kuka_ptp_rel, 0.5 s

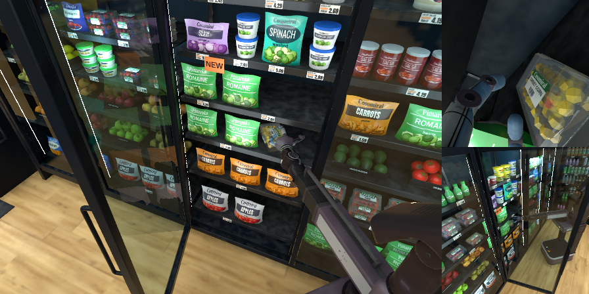R joints 5 70 70 -76 -16 -104, 859 -134 116, 94 -34 -7, -6 2 -100, 85, tips 0 -23 153, 87 50 136, -25 14 130. Torso joints 582. Camera -148 575 999, 72 -27 -63, -36 -93 -1

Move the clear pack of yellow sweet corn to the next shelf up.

GRIP(142.1)
SET_thumb({thumb_x 0.0, thumb_y -34.4, thumb_z -7.5})
SET_index({index_x -7.2, index_y -4.5, index_z 4.5})
SET_middle({middle_x -25.8, middle_y 14.9, middle_z 3.0})
